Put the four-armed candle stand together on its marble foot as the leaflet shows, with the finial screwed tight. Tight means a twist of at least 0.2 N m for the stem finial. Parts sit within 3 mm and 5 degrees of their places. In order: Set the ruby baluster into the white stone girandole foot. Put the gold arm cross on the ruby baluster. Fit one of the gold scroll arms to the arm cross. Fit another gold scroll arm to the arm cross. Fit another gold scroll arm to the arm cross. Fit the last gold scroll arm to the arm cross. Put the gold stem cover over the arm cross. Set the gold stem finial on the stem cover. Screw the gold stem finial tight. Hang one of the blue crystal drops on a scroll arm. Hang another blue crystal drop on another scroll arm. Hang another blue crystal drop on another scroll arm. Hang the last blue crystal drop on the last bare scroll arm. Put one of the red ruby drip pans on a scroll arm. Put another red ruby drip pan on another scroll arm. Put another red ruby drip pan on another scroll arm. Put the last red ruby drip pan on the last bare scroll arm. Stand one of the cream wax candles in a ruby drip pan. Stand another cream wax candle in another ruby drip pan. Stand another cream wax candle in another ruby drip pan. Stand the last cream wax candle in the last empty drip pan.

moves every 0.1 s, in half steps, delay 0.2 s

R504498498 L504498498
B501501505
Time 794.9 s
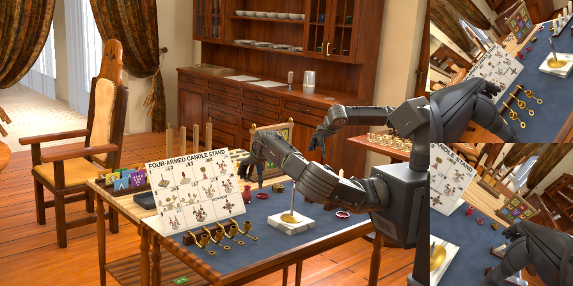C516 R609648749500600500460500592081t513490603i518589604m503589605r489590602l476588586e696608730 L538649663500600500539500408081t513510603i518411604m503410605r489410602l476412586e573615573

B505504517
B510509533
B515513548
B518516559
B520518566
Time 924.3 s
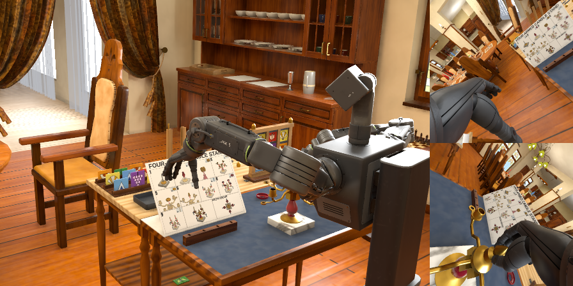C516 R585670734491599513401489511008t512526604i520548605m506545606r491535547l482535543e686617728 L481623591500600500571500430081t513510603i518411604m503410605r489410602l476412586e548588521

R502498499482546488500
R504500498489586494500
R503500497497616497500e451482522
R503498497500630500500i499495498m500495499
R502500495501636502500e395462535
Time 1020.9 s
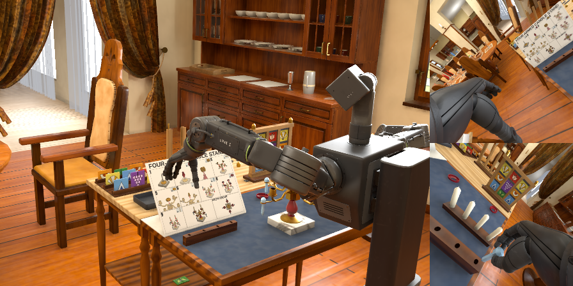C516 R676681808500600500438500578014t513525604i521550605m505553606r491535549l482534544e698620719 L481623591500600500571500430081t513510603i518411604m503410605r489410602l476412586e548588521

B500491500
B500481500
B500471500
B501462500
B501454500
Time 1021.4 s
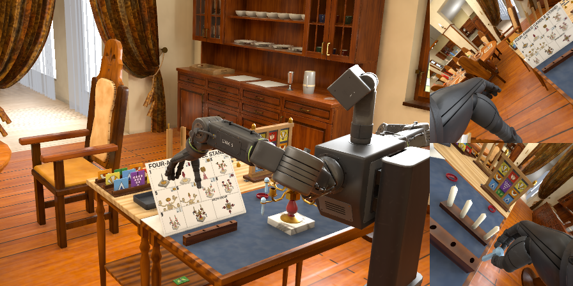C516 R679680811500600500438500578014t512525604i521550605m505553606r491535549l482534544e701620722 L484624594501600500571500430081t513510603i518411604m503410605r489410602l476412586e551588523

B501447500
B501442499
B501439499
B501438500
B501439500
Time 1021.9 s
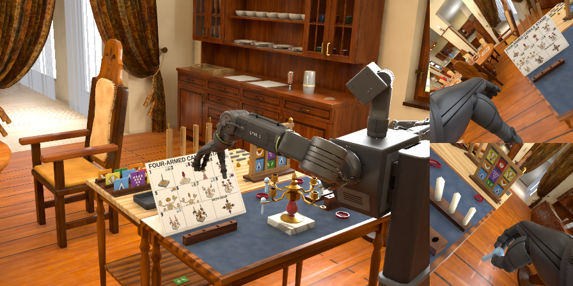C516 R699680832500600500438500579014t512525604i521550605m505553606r491535549l482534544e718620741 L504623615500600500571500430081t513510603i518411604m503410605r489410602l476412586e568588542

B500441500
B500444500
B501449500
B501456499
B501464499
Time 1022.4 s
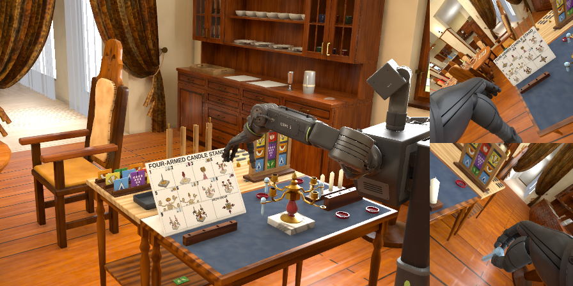C516 R723681857500600500438500579014t512525604i521550605m505553606r491535549l482534544e744620768 L528623640500600500571500430081t513510603i518411604m503410605r489410602l476412586e595588569

B500473500
B500483500
hold
hold
hold
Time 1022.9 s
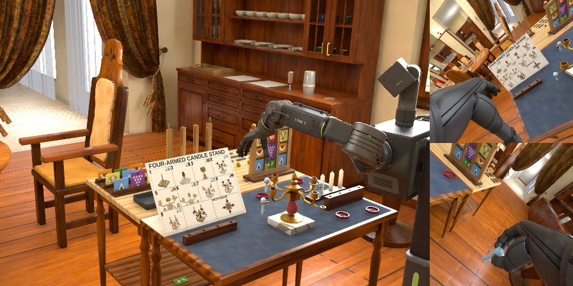C516 R732681866500600500438500579014t512525604i521550605m505553606r491535549l482534544e753620776 L537623650500600500571500430081t513510603i518411604m503410605r489410602l476412586e603588578

hold
hold
Rt501506498i499498500m500496498
hold
hold
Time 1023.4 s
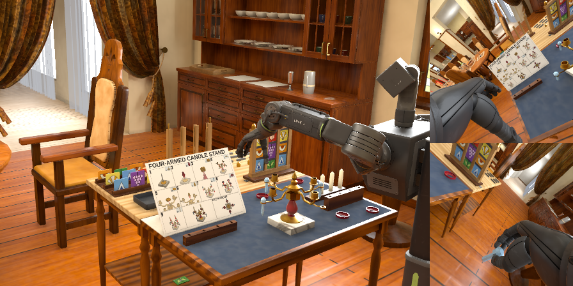C516 R732681865500600500438500579014t512525604i521550605m505553606r491535549l482534544e753620777 L536623649500600500571500430081t513510603i518411604m503410605r489410602l476412586e603588579

hold
R499502498 L498504496
R501516497e500516500 L501516497e500516500
R501534497e500534500 L502534499e500534500
R501552497e500550500 L502552499e500550500
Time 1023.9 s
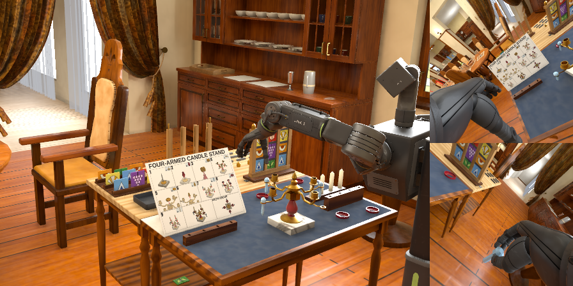C516 R732681865500600500438500579014t513525604i520550606m506553605r491535549l482534544e753620777 L536623649500600500571500430081t513510603i518411604m503410605r489410602l476412586e603588579

R499562498e497556503 L499564498e500556500
R499560498e497558503 L499564498e500556500
R499558498e498556501 L501560497e500556500
R502552499e500554500 L501554497e500554500
R502540499e502552499 L501542497e500552500
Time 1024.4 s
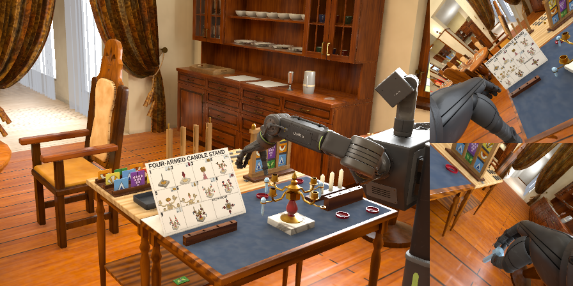C516 R732692865500600500438500579014t513525604i520550606m506553605r491535549l482534544e753629777 L536634649500600500571500430081t513510603i518411604m503410605r489410602l476412586e603597578

Re503538497 Le498538501
hold
hold
hold
R499500498
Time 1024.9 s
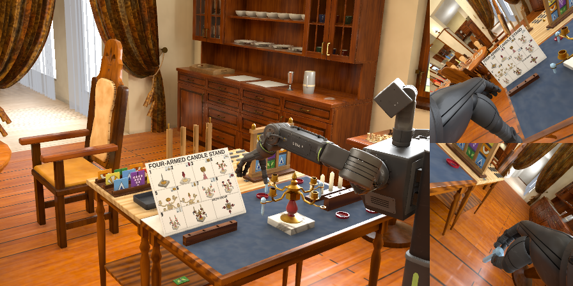C516 R732698866500600500438500579014t513525604i520550606m506553605r491535549l482534544e753638777 L537641649500600500571500430081t513510603i518411604m503410605r489410602l476412586e603606579

Rt499506499
hold
R484494489500496500500
R461488476500488500500
R432478455500478500500
R408470440500470500500
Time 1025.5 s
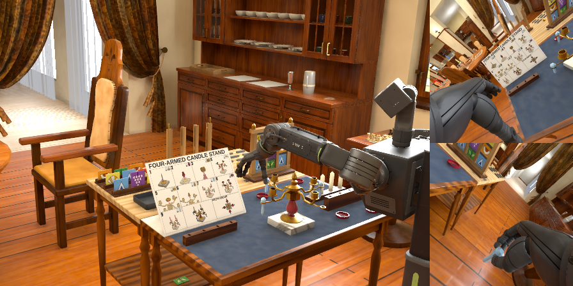C516 R731698865500600500437500578014t512525604i520550606m506553605r491535549l482534544e753638777 L536641649500600500571500430081t513510603i518411604m503410605r489410602l476412586e603606579

R397464425500464500500t501507498
R393460416500462500500t501508498m499495498
R393456411498460501500t501509497i500497499r500501499l500501499
R397454410498460501500
R398454407498460501500
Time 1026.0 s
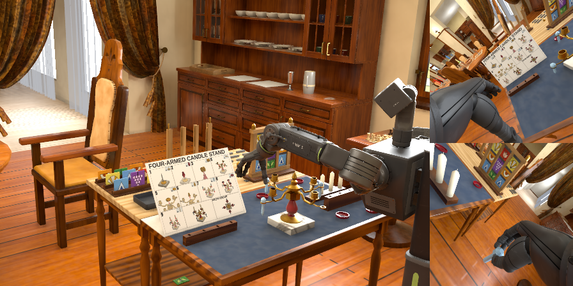C516 R712692852501600501422500563014t512525604i520550606m505553605r491535549l482534544e758636772 L536641649500600500571500430081t513510603i518411604m503410605r489410602l476412586e603606579

R401454404499462503500i499497499r500500499l500500499
R404454400498462501500
R405452398498460501500 L501500497
R406452395498460501500
R408450394498460501500
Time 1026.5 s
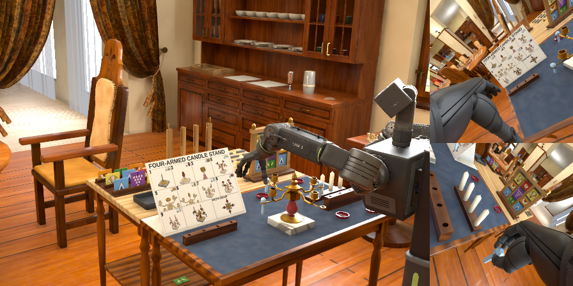C516 R691683833501600501408500540013t512526604i520550606m505553605r491536547l482535543e761635769 L536641649500600500571500430081t513510603i518411604m503410605r489410602l476412586e603606579

R409450393498460501500
R412452394498460501500
R414454394498460501500
R412456394498460501500
R413456392498460501500
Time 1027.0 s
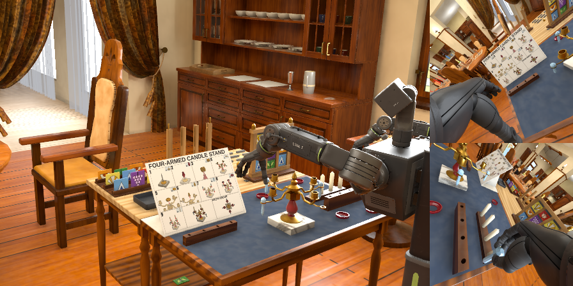C516 R673673812501600501401501513013t512526604i520550606m505553605r491536547l482535543e759634771 L536641649500600500571500430081t513510603i518411604m503410605r489410602l476412586e603606579

R412458390498460501500
R415458387498460501500
R418458388498462501500
R421458386498462501500e423494554 Le500500500
R422460383498460501500
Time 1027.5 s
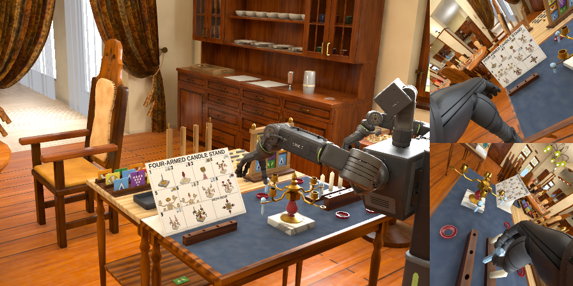C516 R655665791501600501401501486013t512526604i520550606m505553605r491536547l482535543e750635779 L536641649500600500571500430081t513510603i518411604m503410605r489410602l476412586e603606578

R424462381498460501500
R426466377498460501500
R429468378498462501500
R433472379498462501500e378478536
R435476378498462501500e373478530
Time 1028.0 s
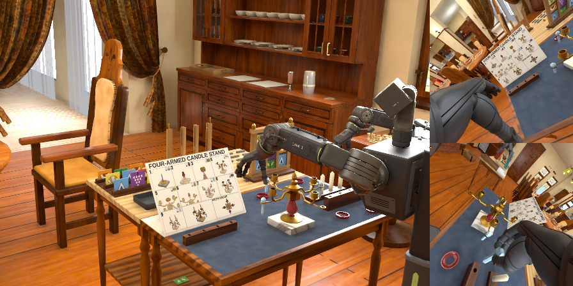C516 R639657767501600501409501460013t512526604i520550606m505553605r491536547l482535543e732633790 L536641649500600500571500430081t513510603i518411604m503410605r489410602l476412586e603606579

R434476376498460501500e365472520
R434478374498460501500
R435478371498460501500
R440484369498462501500
R446492367498462501500
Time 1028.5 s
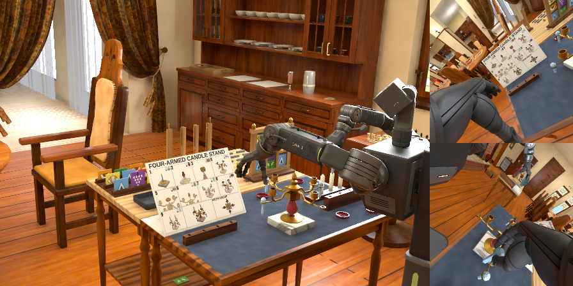C516 R625652743501600501423501436013t512526604i520550606m505553605r491536547l482535543e706629796 L536641649500600500571500430081t513510603i518411604m503410605r489410602l476412586e603606578

R450504367498462501500e360482465
R452514366498462501500t500507498
R458532370499462503500
R464554378499462503500
R474570402499464503500
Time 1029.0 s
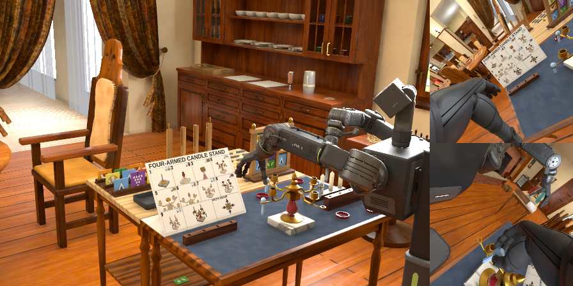C516 R614652716501600501443501418013t512526604i520550606m505553605r491536547l482535543e676624791 L536641649500600500571500430081t513510603i518411604m503410605r489410602l476412586e603606578

R485580432498468501500
R494566461498478501500
R501542482
R503518492498494501500
Rt499505499i500499499m501496498
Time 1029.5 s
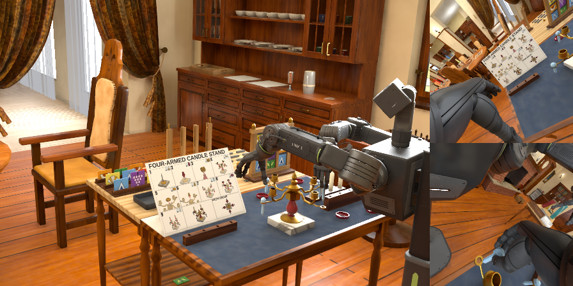C516 R609666700501600500462501407013t512526604i520550605m505553605r491536547l482535543e657632783 L536641649500600500571500430081t513510603i518411604m503410605r489410602l476412586e603606578

Rr500500501l500500501
hold
R503500501
hold
R503500503
